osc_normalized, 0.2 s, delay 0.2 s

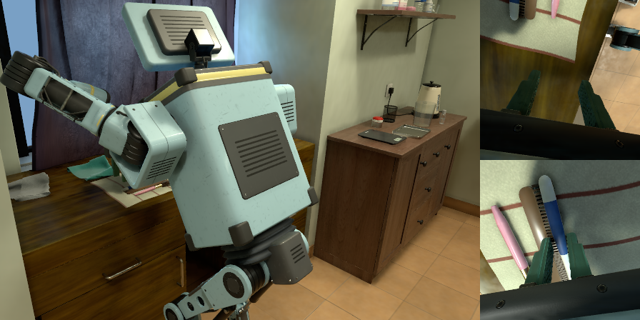R 462 30 784, 0 0 -100, 100 1 0, 19. L 373 154 874, 1 1 -100, -100 2 -1, 50. Base. Camera -731 745 1399, 63 -69 -36, -73 -69 4

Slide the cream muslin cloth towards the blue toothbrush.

[-0.057, -0.075, 0.072, -0.009, 0.009, 0.000, 0.67, 0.000, 0.000, 0.000, 0.000, 0.000, 0.000, 0.09, 0.000, 0.000, 0.000]
